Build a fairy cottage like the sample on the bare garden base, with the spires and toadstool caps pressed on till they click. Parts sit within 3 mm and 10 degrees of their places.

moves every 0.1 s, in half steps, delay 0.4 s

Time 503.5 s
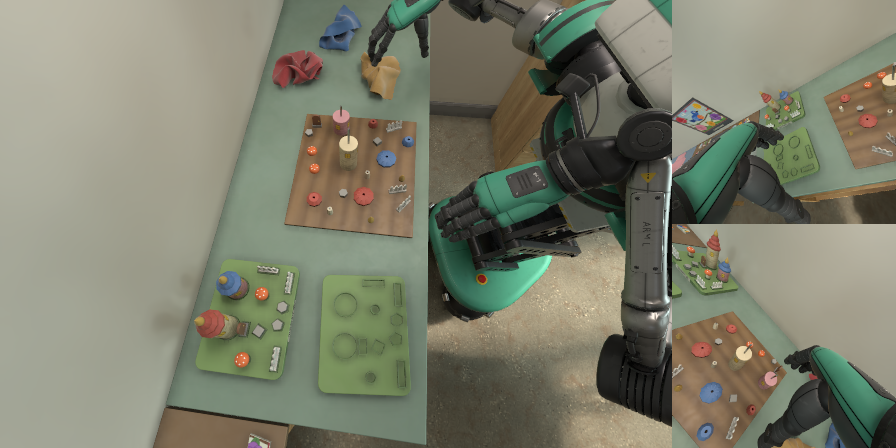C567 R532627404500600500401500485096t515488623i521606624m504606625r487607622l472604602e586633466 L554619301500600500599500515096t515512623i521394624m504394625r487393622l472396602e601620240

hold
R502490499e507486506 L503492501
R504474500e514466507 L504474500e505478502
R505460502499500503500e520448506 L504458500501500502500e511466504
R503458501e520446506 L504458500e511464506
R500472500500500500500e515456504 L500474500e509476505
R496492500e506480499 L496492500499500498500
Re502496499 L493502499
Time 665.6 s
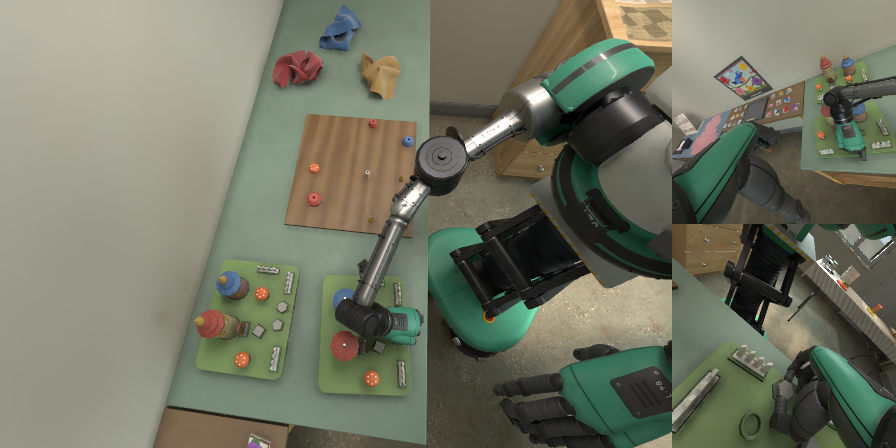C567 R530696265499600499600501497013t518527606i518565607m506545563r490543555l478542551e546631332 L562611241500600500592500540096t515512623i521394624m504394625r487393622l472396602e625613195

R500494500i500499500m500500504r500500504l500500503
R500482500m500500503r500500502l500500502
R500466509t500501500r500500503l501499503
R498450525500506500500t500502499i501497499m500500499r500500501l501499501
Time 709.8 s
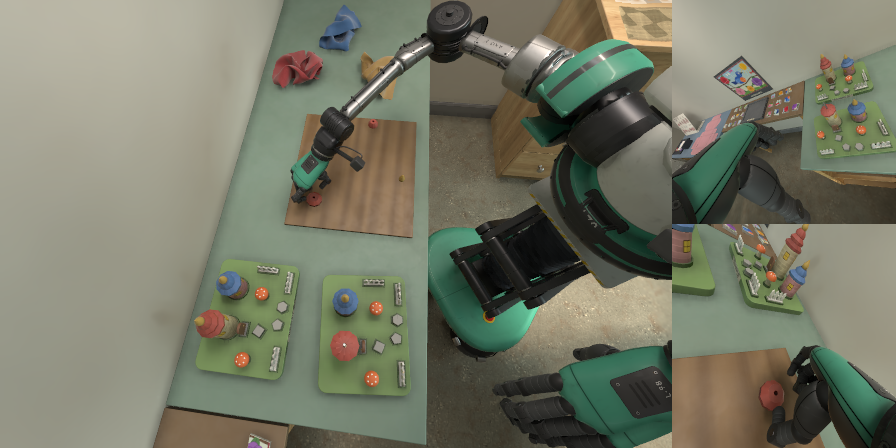C567 R477691350500600500421500439030t516516607i516578608m507544574r490540566l479539559e560623417 L562611241500600500592500540096t515512623i521394624m504394625r487393622l472396602e624613195

R500516500
R500528500
R498534501
R500532500
R502524499t500502500i500498500
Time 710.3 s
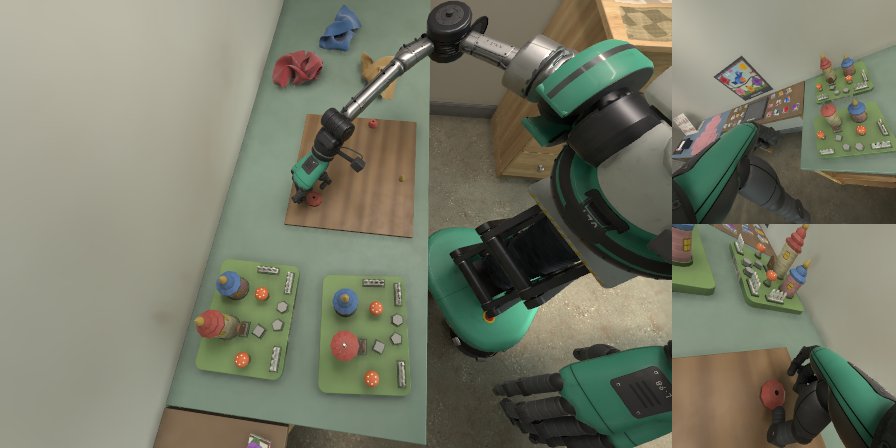C567 R477692350500600500420500440030t516516607i516578608m507544574r490540566l479539559e559624417 L562611241500600500592500540096t515512623i521394624m504394625r487393622l472396602e624613195

R500514500t500505500i500496500
R500506500i501495500
R500502500t500500499i500499500
Rt500503499i500497499m500500499
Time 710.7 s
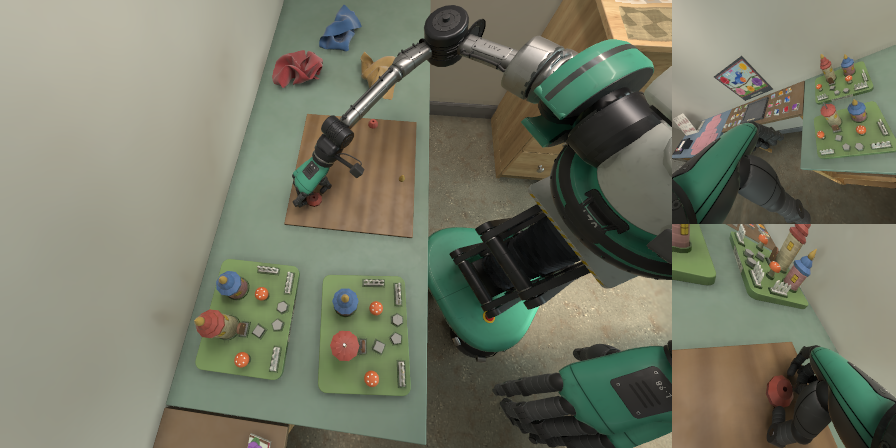C567 R477699350500600500420500440030t516516607i516578608m507544574r490540566l479539559e559626416 L562611241500600500592500540096t515512623i521394624m504394625r487393622l472396602e624613195

Rt501506499i501494498m500500497r500500497l500500498
Rt501508498i501492497l501500497
Rt501508499m500500497r500500497
Ri501492498m500500497r500500497l501501498
Rm500500497r500500497l500500498
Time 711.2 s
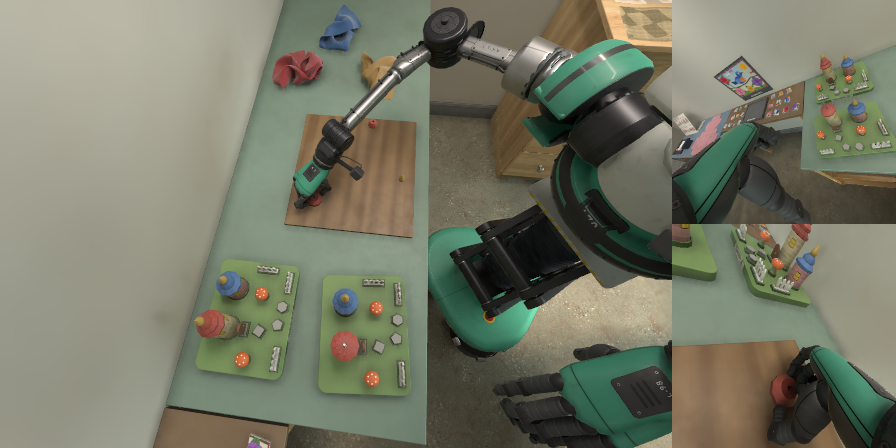C567 R477700350500600500420500440026t516519606i516575608m507544573r490540566l479539559e558626415 L562611241500600500592500540096t515512623i521394624m504394625r487393622l472396602e624613195

Rm500500497r500500497l500500498
Rm500500497r500500497l500500498
hold
R500496500m500500497r500501498l500501498
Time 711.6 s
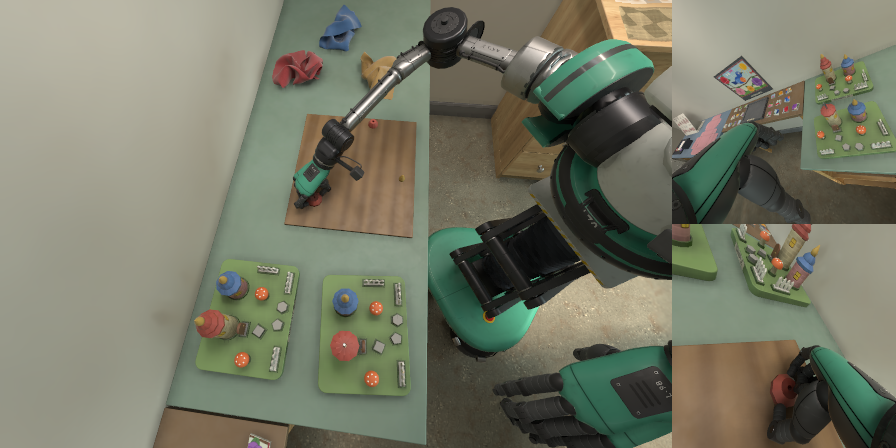C567 R477700350500600500420500440025t516519606i516575607m507544569r490540561l479540556e558626415 L562611241500600500592500540096t515512623i521394624m504394625r487393622l472396602e624613195

R500486500
R499470498e502486504
R500452496t500508498m500501498r499501499l500501499
R504436483500498500500
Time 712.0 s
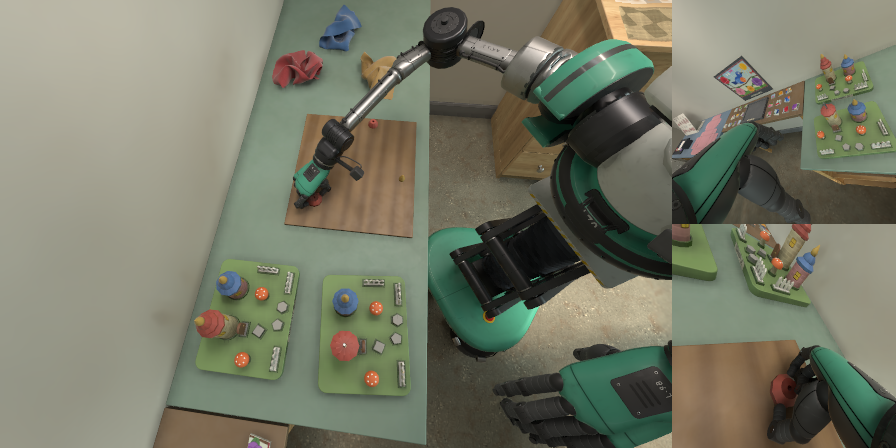C567 R477700350500600500420500440025t516519606i516575607m507544566r490540558l479540553e558626415 L562611241500600500592500540096t515512623i521394624m504394625r487393622l472396602e624613195

R509424466
R512418447500496500500r500502499l500500499
R515420430500494500500
R519428418502492499500
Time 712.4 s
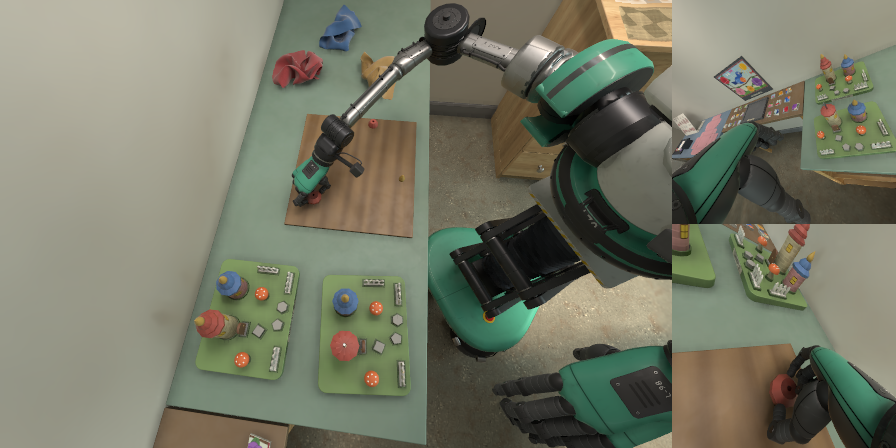C567 R477693349500600500420500440025t516519607i516574607m507544563r490541557l478541552e559623416 L562611241500600500592500540096t515512623i521394624m504394625r487393622l472396602e625613195

R520434411502492499500e466486462
R520442406500492500500e464484457
R519448404500492500500
R520454400499492498500
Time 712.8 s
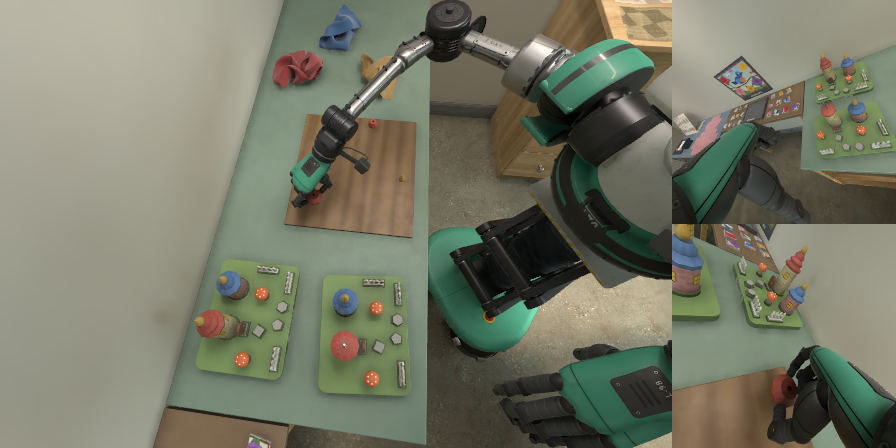C567 R480676337500600500422500437026t516519607i516574607m507545562r490543556l478542551e555621413 L562611241500600500592500540096t515512623i521394624m504394625r487393622l472396602e625613195

R522456395500492500500
R523462394500492500500
R524464396500492500500e466486427
R523468398500492500500e472482425
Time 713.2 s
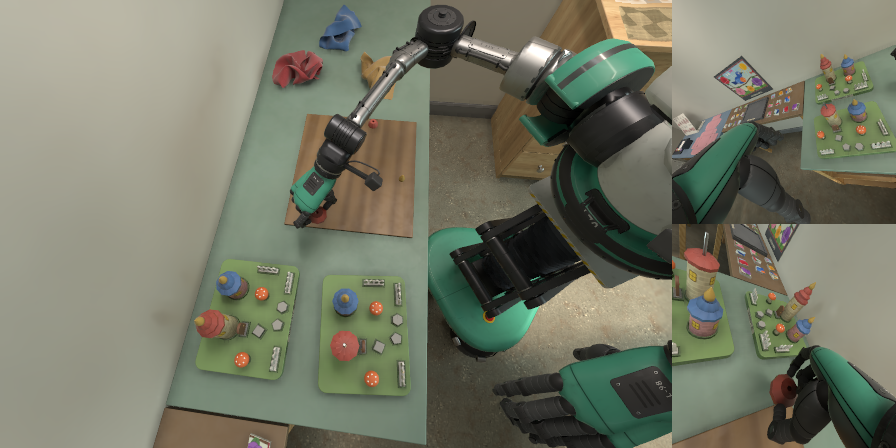C567 R484665317500600501426501433026t516519607i516574607m507545562r490543556l478542551e548618403 L562611241500600500592500540096t515512623i521394624m504394625r487393622l472396602e625613195

R524472396498492501500e474484420
R523476392498492501500e478488414
R523482392500492500500e483490411
R521482393500492500500
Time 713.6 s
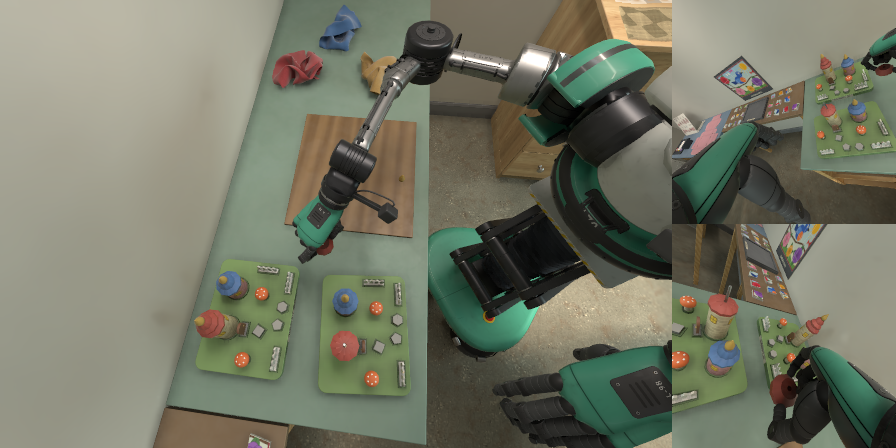C567 R489657295501600501430501429026t516519607i516574607m507545562r490543556l478542551e540616387 L562611241500600500592500540096t515512623i521394624m504394625r487393622l472396602e625613195

R522488395498492501500
R521494403499492503500
R519502420499494503500
R515510443498496501500
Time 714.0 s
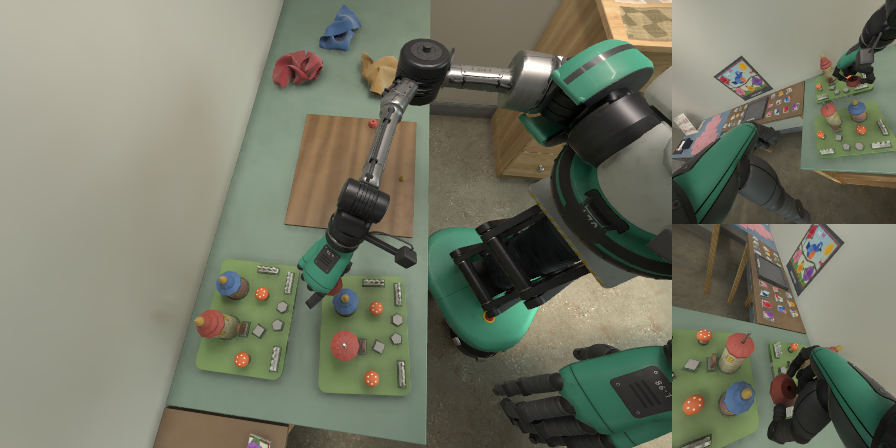C567 R493653273501600501434502424026t516519607i516574607m507545562r490543556l478542551e537613368 L562611241500600500592500540096t515512623i521394624m504394625r487393622l472396602e624613195

R508516468
R503514486500498500500
hold
hold
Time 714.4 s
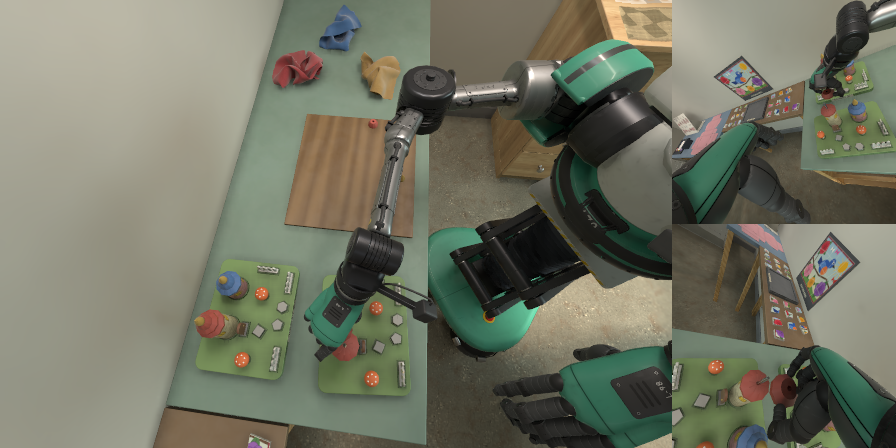C567 R497652254501600501438501421026t516519607i516574607m507545562r490543556l478542551e537614353 L562611241500600500592500540096t515512623i521394624m504394625r487393622l472396602e624613195

hold
R501504502498498501500
R501508502497496499500
R503510501
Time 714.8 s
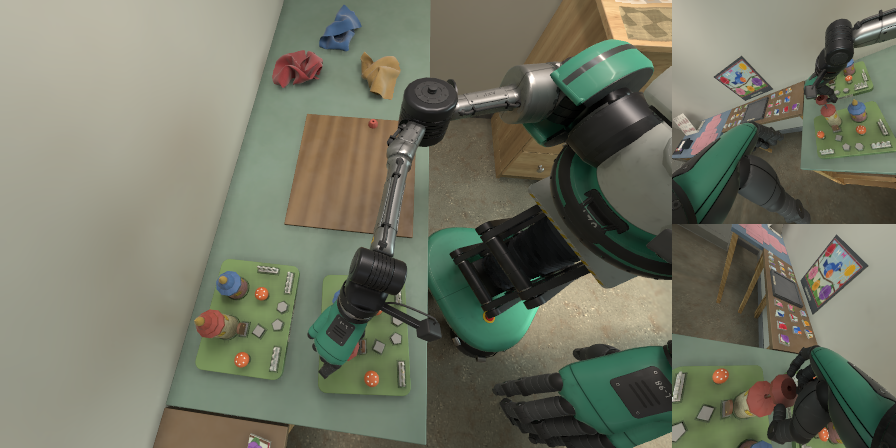C567 R498654251501600501439501421026t516519607i516574607m507545562r490543556l478542551e538614351 L562611241500600500592500540096t515512623i521394624m504394625r487393622l472396602e624613195

R502510499
R502512499e501498502
R502512499
R500508500
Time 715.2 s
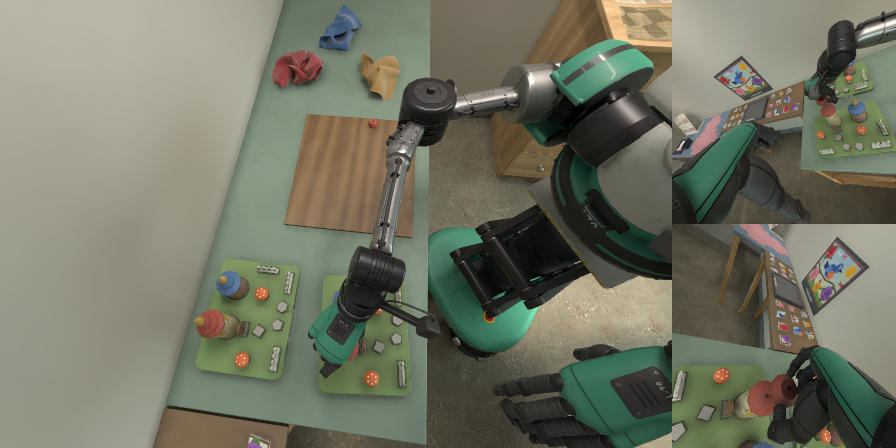C567 R498656251501600500441501419026t516519607i516574607m507545562r490543556l478542551e538616352 L562611241500600500592500540096t515512623i521394624m504394625r487393622l472396602e624613195

R501510502
hold
hold
hold
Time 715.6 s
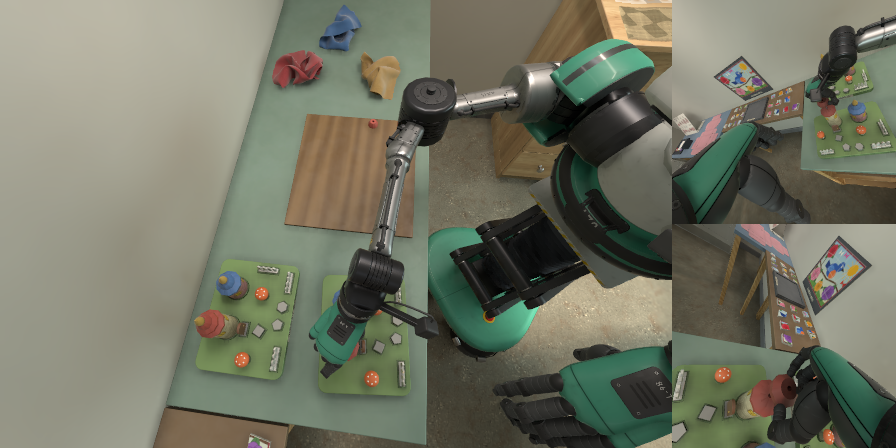C567 R498658251501600500441501419026t516519607i516574607m507545562r490543556l478542551e538616352 L562611241500600500592500540096t515512623i521394624m504394625r487393622l472396602e625613195

R502510499
R502524499
R500532500
R500530500
R500524500
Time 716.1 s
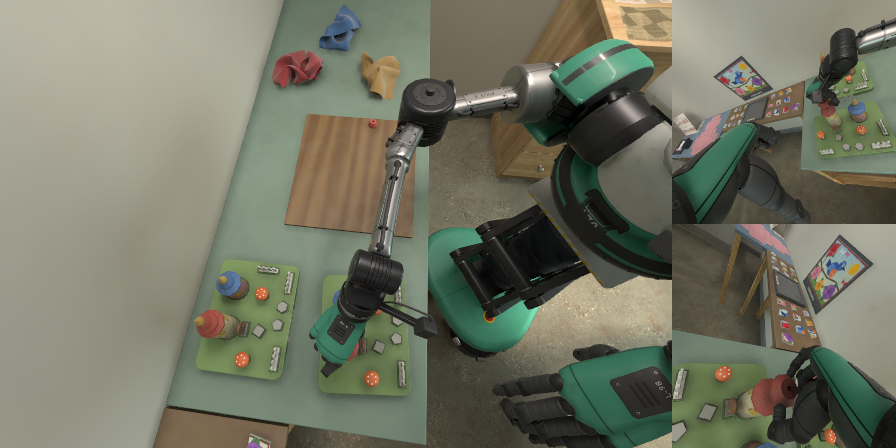C567 R498659251501600500441501419026t516519607i516574607m507545562r490543556l478542551e538616352 L562611241500600500592500540096t515512623i521394624m504394625r487393622l472396602e625613195

R500518500t501506499i501494499
R500508500t500502500i500498500
Rt500499500i500501500
Rt499499500
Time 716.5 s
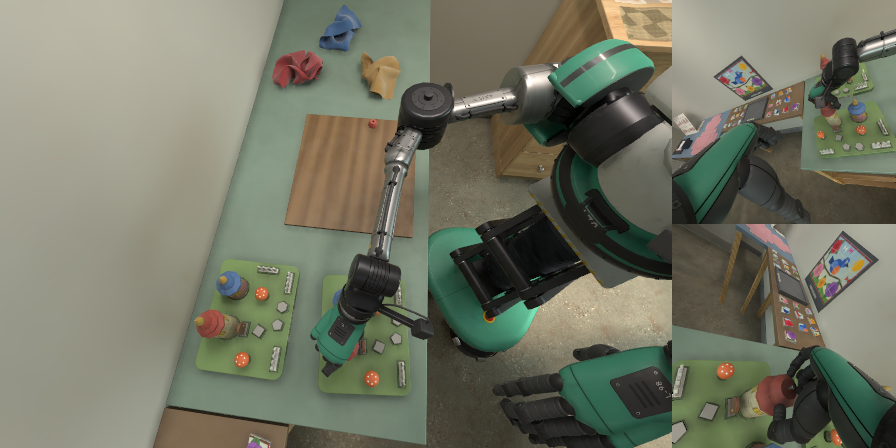C567 R498666251501600500441501419026t516519607i516574607m507545562r490543556l478542551e538620352 L562611241500600500592500540096t515512623i521394624m504394625r487393622l472396602e625613195

Rt499498500i500502499
hold
Ri500501500
hold
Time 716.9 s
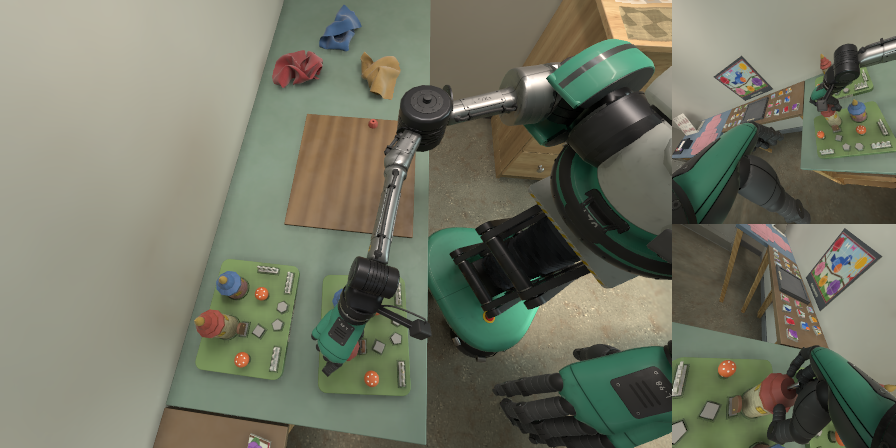C567 R498667251501600500441501419028t516518607i516576608m507545562r490543556l478542551e538620352 L562611241500600500592500540096t515512623i521394624m504394625r487393622l472396602e625613195

hold
R500488500
R501476502t501503499i500497500m499499512r500497510l501497509
R502458510i500498499
R503446523t501506499i501496499m500500507r500499506l501499505
R508448553500504500500t500501500i500499500m500500502r500500502l500500502e494474557
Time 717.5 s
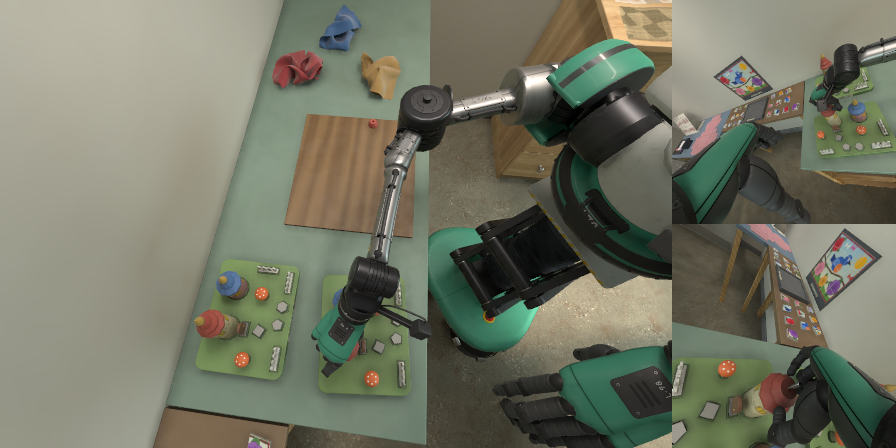C567 R498667251501600500441501419030t515517607i516577608m507545562r490543556l478542551e538620352 L562611241500600500592500540096t515512623i521394624m504394625r487393622l472396602e625613195

R513460584500506500500t500502500i500497500m500500499r500500499l500501500e496478585
R515474605500508500500t500498500i500499500m500500501r500500501l500500501e501488602
R518482610500508500500i500500501r500500501e509494610
R517494613502508499500e517500608
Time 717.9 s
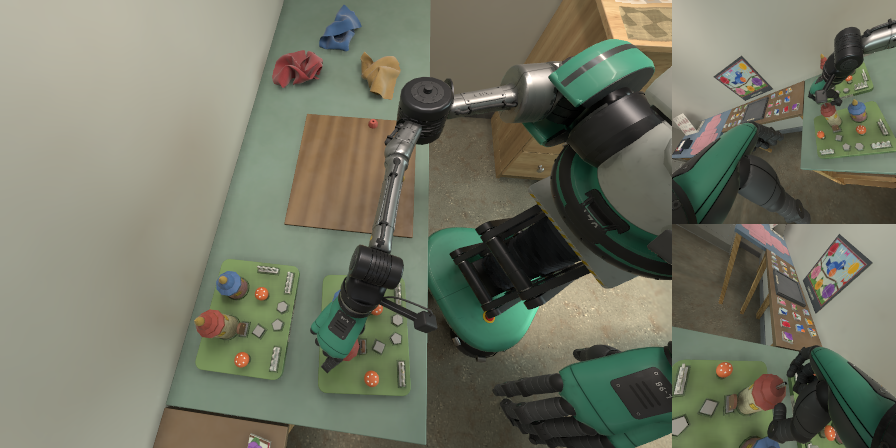C567 R499657256501600500440500420023t516521606i517574607m506544573r490540565l479539559e537616358 L562611241500600500592500540096t515512623i521394624m504394625r487393622l472396602e625613195

R517498613501508497500e525502607
R516502615501508497500e534502603
R518508616502508499500e542506602
R517510615502508499500e550504598
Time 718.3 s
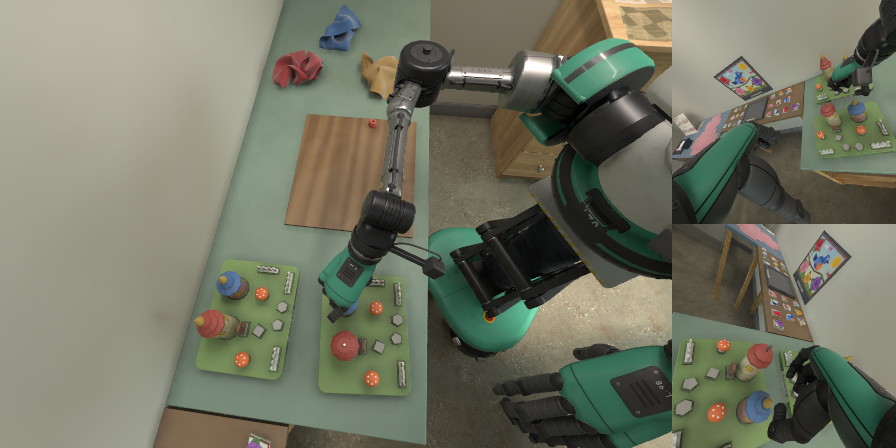C567 R502653278500600499435499424024t516520606i517573608m506544574r490540566l479539560e538614380 L562611241500600500592500540096t515512623i521394624m504394625r487393622l472396602e625613195

R517514613502508499500e556508593
R516514611502508499500e564504588
R516514611501508497500
R518518610501508497500
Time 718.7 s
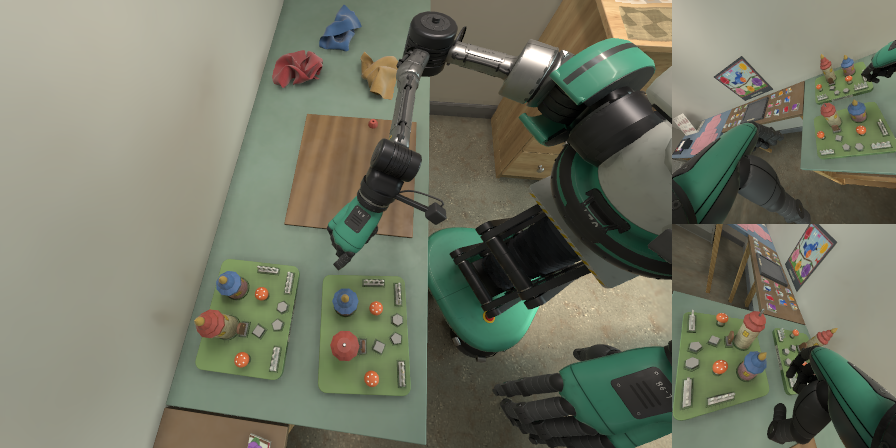C567 R506654302500600499431499428024t516520606i516574608m506544574r490540566l479539560e547615402 L562611241500600500592500540096t515512623i521394624m504394625r487393622l472396602e625613195

R518522610502508499500
R515520609502508499500
R516520611502508499500
R516520611500508500500
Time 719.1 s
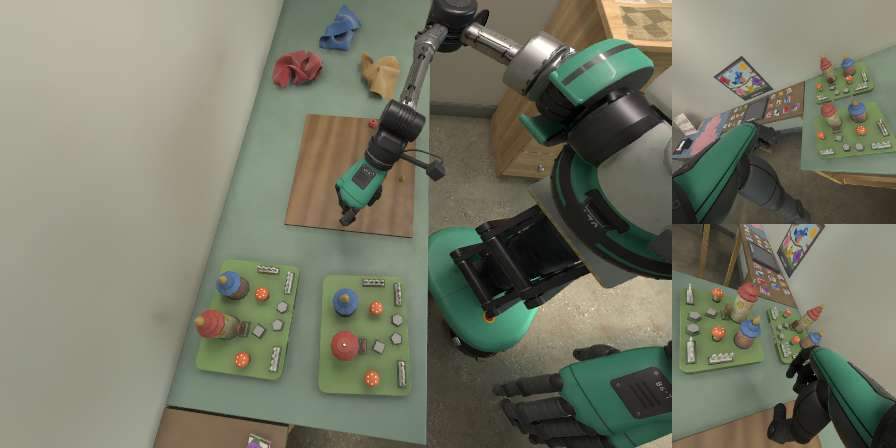C567 R509658325500600499427500432024t516520606i516574608m506544574r490540566l479539560e562616420 L562611241500600500592500540096t515512623i521394624m504394625r487393622l472396602e625613195

R518522610500508500500
R517524608501508497500e597496532
R519526608501508497500e589500520
R516526607500508500500e586500513
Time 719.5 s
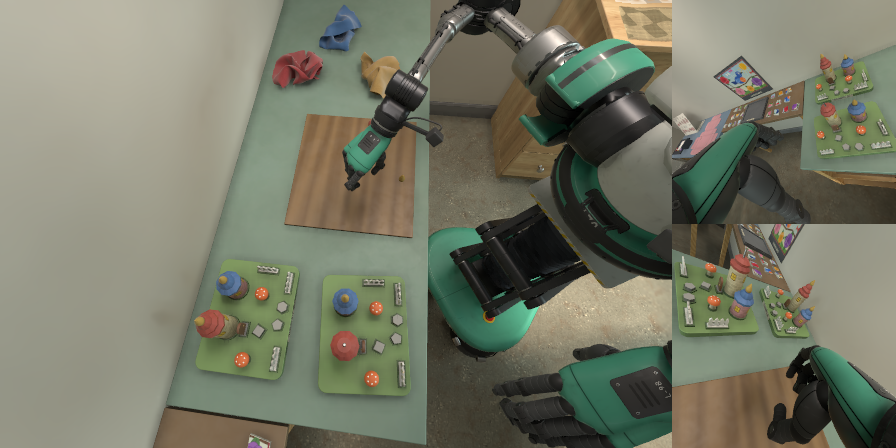C567 R512662348500600500423499436024t516520606i516574608m506544574r490540566l479539560e582615432 L562611241500600500592500540096t515512623i521394624m504394625r487393622l472396602e625613195

R517528608500508500500e582496508
R517532608502508499500e573496503
R514532607502508499500e561498500
R515538605502508499500e556504498
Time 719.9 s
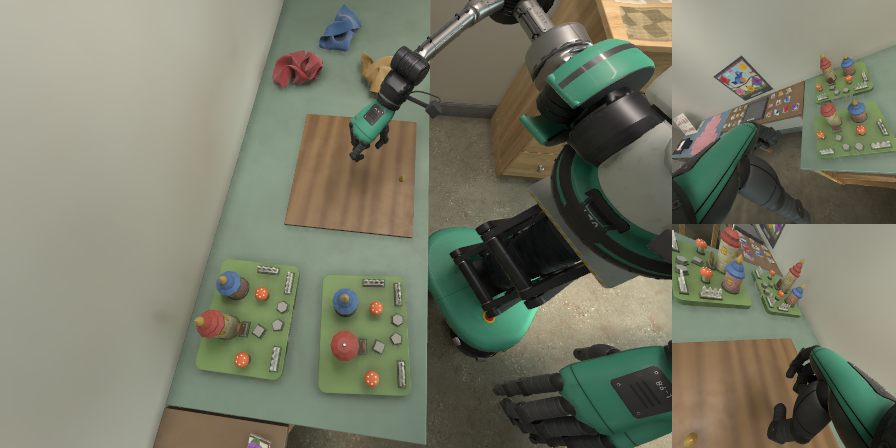C567 R516667371500600499419500441024t516520606i516574608m506544574r490540566l479539560e602614437 L562611241500600500592500540096t515512623i521394624m504394625r487393622l472396602e625613195

R514538603500508500500
R515546600500508500500
R515550594500506500500
R512552578500506500500
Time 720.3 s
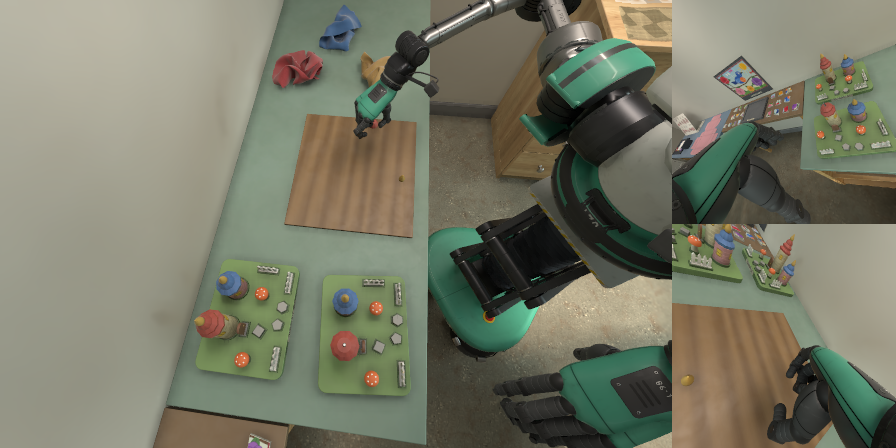C567 R519674393500600500416500446024t516520606i516574608m506544574r490540566l479539560e616614437 L562611241500600500592500540096t515512623i521394624m504394625r487393622l472396602e625613195

R507550556
R503540531502502499500
R501528513e500510500
R502514504
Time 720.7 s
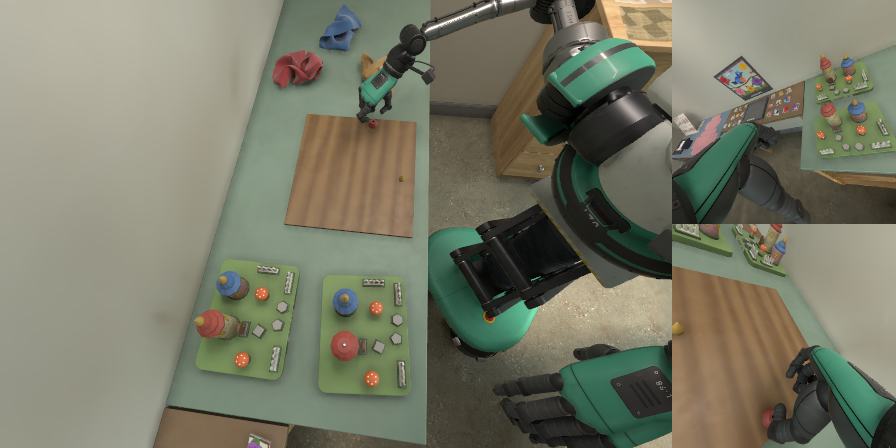C567 R522685412500600499413500450024t516520606i516574608m506544574r490540566l479539560e622616436 L562611241500600500592500540096t515512623i521394624m504394625r487393622l472396602e625613195

hold
hold
hold
R500506500500502500500
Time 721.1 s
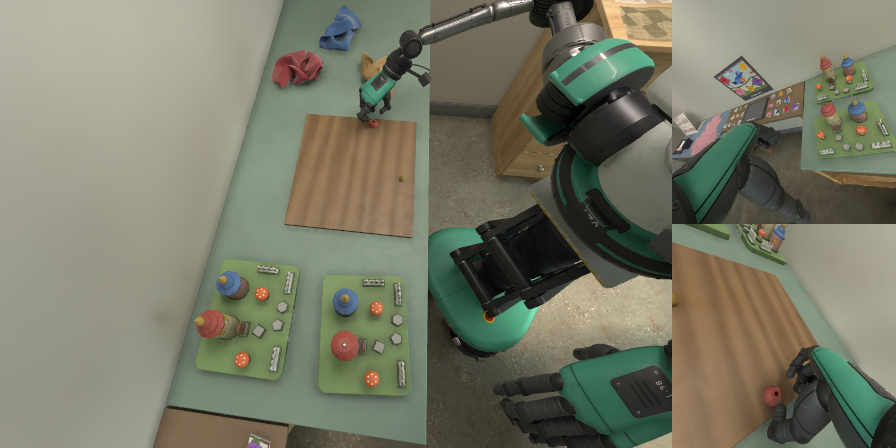C567 R523691417500600500413500451024t516520606i516574608m506544574r490540566l479539560e622618436 L562611241500600500592500540096t515512623i521394624m504394625r487393622l472396602e625613195

R500516500500504500500
R500528500
R499534498500502500500
R497530499
R500524500t500502501i500497500
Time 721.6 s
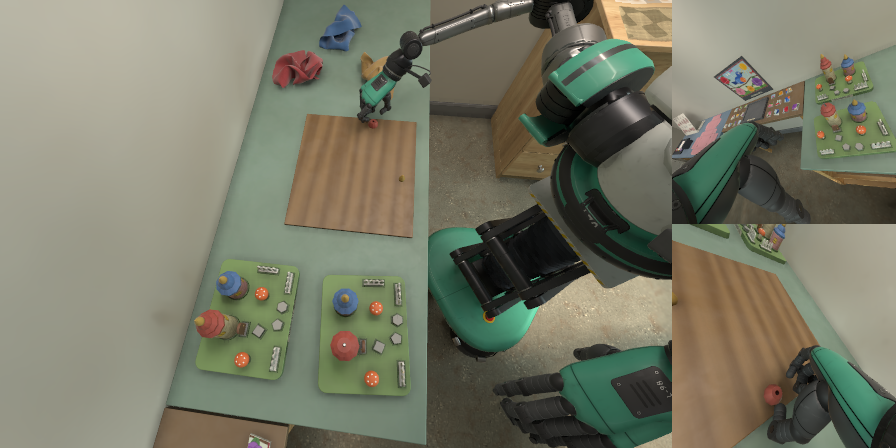C567 R523692417500600500413500451024t516520606i516574608m506544574r490540566l479539560e622618436 L562611241500600500592500540096t515512623i521394624m504394625r487393622l472396602e625613195

R501514502t501504501i501495500
R500506500t501504500i501495500
Rt501504500i501495500
R500500500i500495500
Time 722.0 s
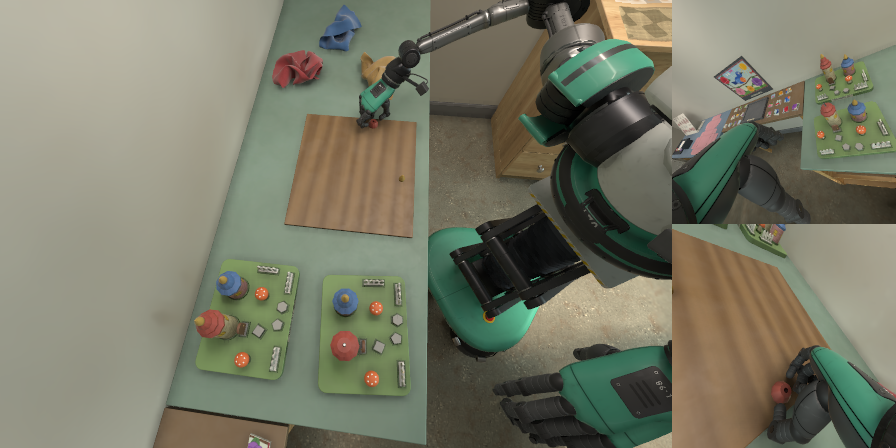C567 R522698417500600500412500453024t516520606i516573608m506544574r490540566l479539560e619619437 L562611241500600500592500540096t515512623i521394624m504394625r487393622l472396602e625613195

Rt500498500i500499500
Rt499501498i500497498m500500499r500500499l500500499
Rt500505498i501495497m500500497r500500497l501500497
Rt500508498i501493497
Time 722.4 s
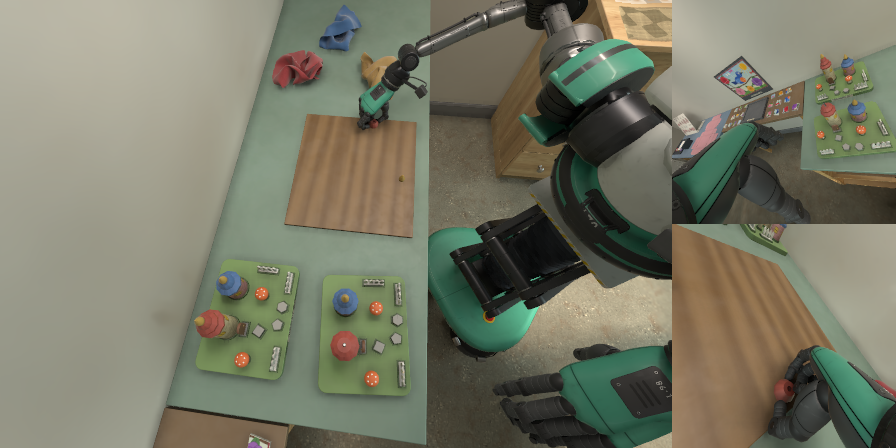C567 R522700417500600500412500453017t517524607i517568608m506544574r490540566l479539560e619619437 L562611241500600500592500540096t515512623i521394624m504394625r487393622l472396602e625613195

Rm500500497r500500497l501501497
Rt500508498i501491497m500500497r500500497
Rm500500497l500500498
R502492499m500500497r500500497l500500498
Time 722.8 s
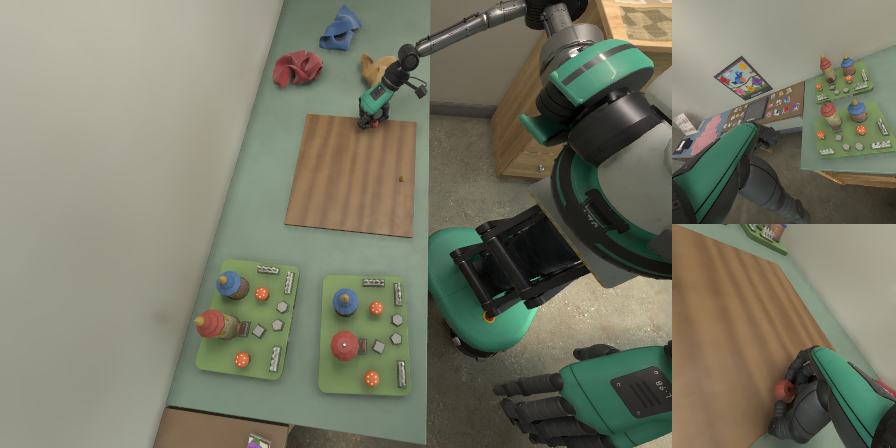C567 R522700417500600500412500453016t517524606i517566607m506544572r490540564l479539558e619619437 L562611241500600500592500540096t515512623i521394624m504394625r487393622l472396602e625613195

R501482497
R499464494i502491496m500500497r500501497l500501498
R497448484
R495434463500498500500m500500497l500501498
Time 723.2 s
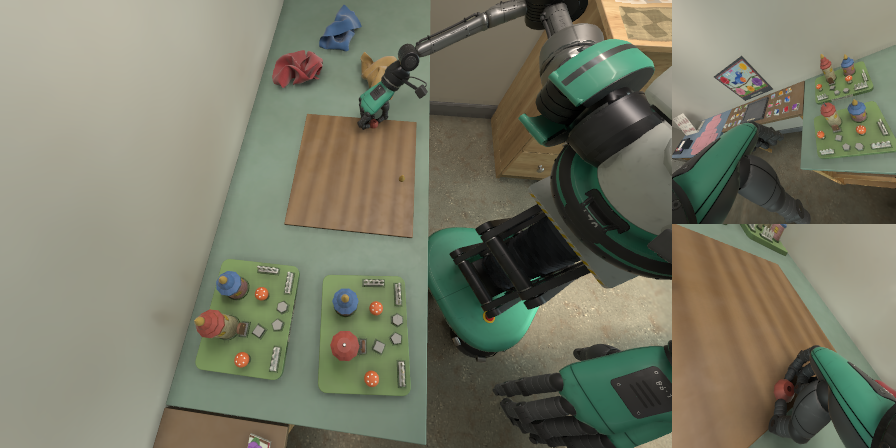C567 R522700417500600500412500453016t517525607i517567608m506544568r490540561l479540555e619619437 L562611241500600500592500540096t515512623i521394624m504394625r487393622l472396602e625613195

R491430440500494500500m500501498r500501499e498488501
R488432422500494500500e487492501
R487438410500494500500e475492502
R487446401499492498500r499501499l500501499e462492503
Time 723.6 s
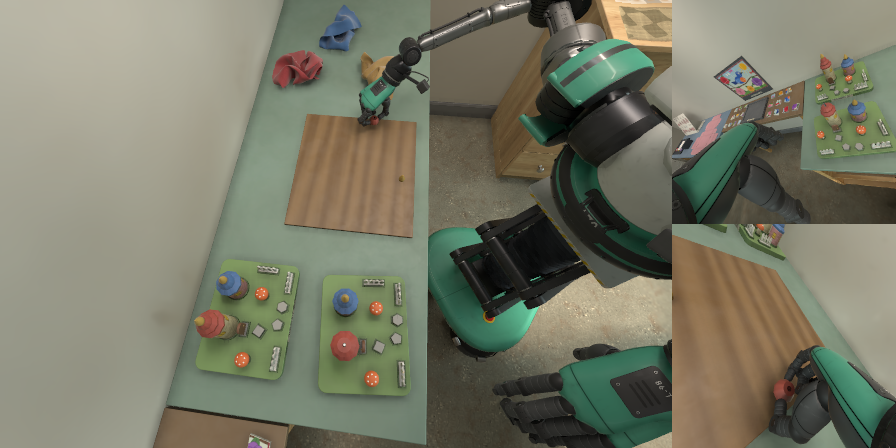C567 R522691414500600500412500453015t517525607i518567608m506544565r490541558l479541553e621616437 L562611241500600500592500540096t515512623i521394624m504394625r487393622l472396602e625613195

R484450398500492500500e451496504
R485456395500492500500
R484460393498492501500
R484464393498492501500
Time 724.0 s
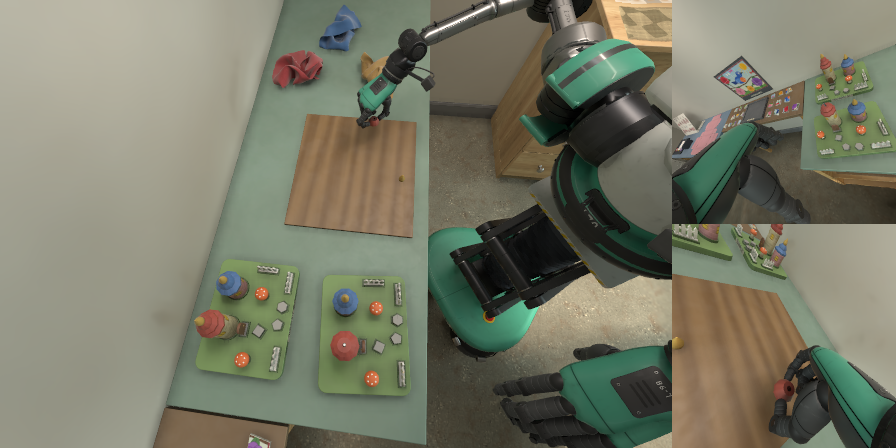C567 R520678398500600500414500449016t517525607i518567608m506545563r490542557l478541551e617614437 L562611241500600500592500540096t515512623i521394624m504394625r487393622l472396602e625613195

R484466393500492500500
R485468391500492500500
R483470392500492500500
R483474392500492500500
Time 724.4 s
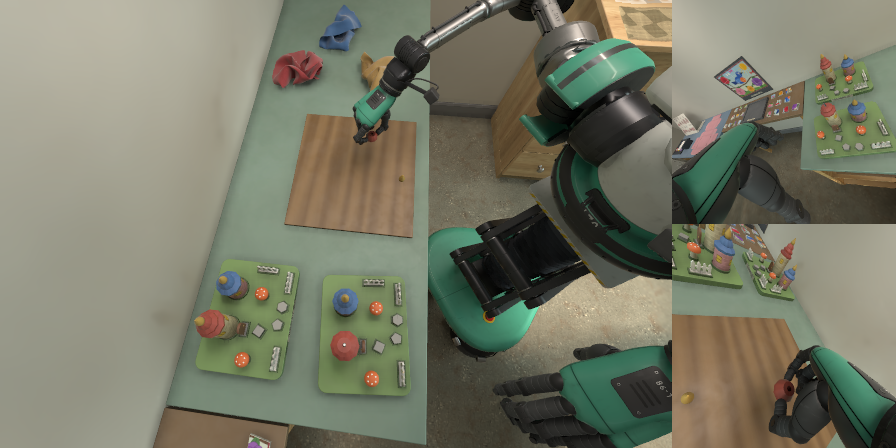C567 R516669376500600500417500444016t517525607i518567608m506545563r490542556l478542551e603614437 L562611241500600500592500540096t515512623i521394624m504394625r487393622l472396602e625613195

R484476389498492501500
R486476388498492501500
R484476389500492500500
R484478389500492500500e408500433
